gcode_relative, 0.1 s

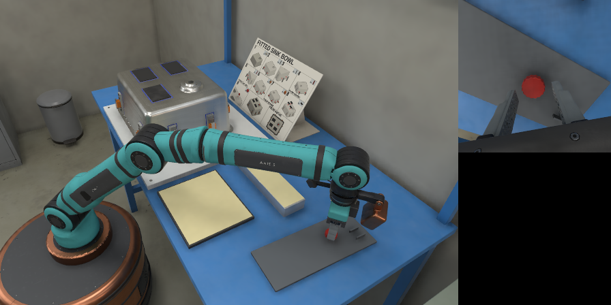R 512 -871 28, 0 0 -100, 92 39 0, 49. Base. Camera -126 -1105 794, 55 56 -63, 71 -70 0

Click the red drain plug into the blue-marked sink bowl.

G91 G1 X-0.4 Y0.4 Z-4.8
